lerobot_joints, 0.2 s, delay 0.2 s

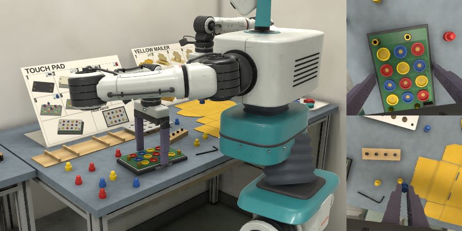R joints 102 41 -87 121 -77 95 -99, 358 -138 975, 0 0 -100, 0 -100 0, 12. L joints 84 45 -93 125 82 -87 -23, 351 154 850, 0 0 -100, 97 -23 0, 124. Torso joints 328. Base. Camera -446 1027 1354, 60 -74 -30, -78 -63 0
{"right_j1.pos": 102.4, "right_j2.pos": 40.9, "right_j3.pos": -87.4, "right_j4.pos": 121.1, "right_j5.pos": -76.5, "right_j6.pos": 94.6, "right_j7.pos": -98.9, "right_grip.pos": 9, "left_j1.pos": 83.9, "left_j2.pos": 45.0, "left_j3.pos": -92.5, "left_j4.pos": 125.5, "left_j5.pos": 82.3, "left_j6.pos": -86.9, "left_j7.pos": -22.6, "left_grip.pos": 97, "t1.pos": 328.2, "forward.pos": 0.0, "left.pos": 0.0, "turn_left.pos": 0.0}

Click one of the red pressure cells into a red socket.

{"right_j1.pos": 102.4, "right_j2.pos": 40.9, "right_j3.pos": -87.4, "right_j4.pos": 121.0, "right_j5.pos": -76.5, "right_j6.pos": 94.6, "right_j7.pos": -98.9, "right_grip.pos": 0, "left_j1.pos": 86.6, "left_j2.pos": 45.2, "left_j3.pos": -89.8, "left_j4.pos": 125.1, "left_j5.pos": 87.3, "left_j6.pos": -89.6, "left_j7.pos": -23.4, "left_grip.pos": 92, "t1.pos": 328.2, "forward.pos": -0.1, "left.pos": 0.0, "turn_left.pos": 0.0}
